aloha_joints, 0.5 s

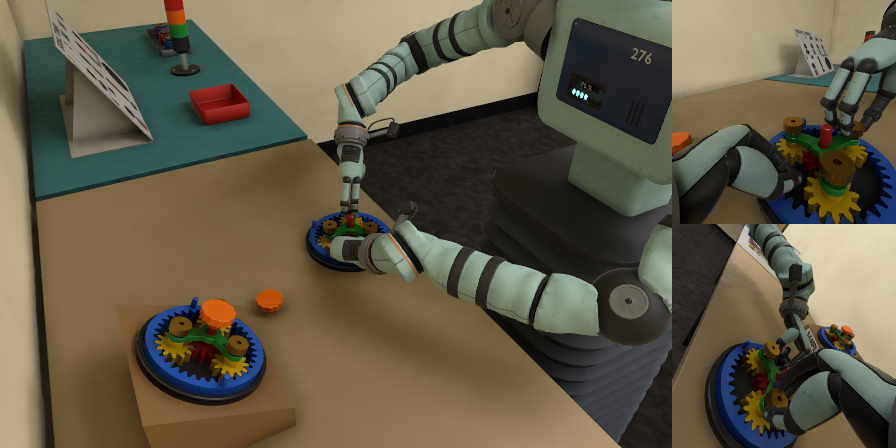R joints 9 62 -22 119 89 -58 -7, 379 -236 55, 8 11 -99, 57 81 13, 18, tips 13 24 104, 18 55 105, 3 55 105. L joints 49 12 -61 73 76 -38 42, 424 -159 14, -37 -58 -73, -83 55 -1, 0, tips 17 -34 104, 15 -42 103, 5 -37 56. Torso joints 331. Base. Camera 765 489 620, -35 -72 -60, -90 44 0
[0.855, 0.217, -1.066, 1.282, 1.330, -0.672, 0.733, 0.00, 0.017, -0.034, 0.104, 0.015, -0.042, 0.103, 0.005, -0.037, 0.056, 0.161, 1.085, -0.383, 2.082, 1.562, -1.004, -0.114, 0.23, 0.013, 0.024, 0.104, 0.018, 0.055, 0.105, 0.003, 0.055, 0.105, 0.331, 0.000, 0.000, 0.000]

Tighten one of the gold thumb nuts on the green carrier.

[0.850, 0.207, -1.073, 1.261, 1.333, -0.670, 0.721, 0.00, 0.013, -0.033, 0.104, 0.014, -0.044, 0.104, 0.005, -0.037, 0.058, 0.011, 0.790, -0.310, 2.327, 0.775, -1.404, 0.947, 0.20, 0.013, 0.024, 0.104, 0.018, 0.056, 0.106, 0.003, 0.055, 0.105, 0.330, 0.000, 0.000, 0.000]
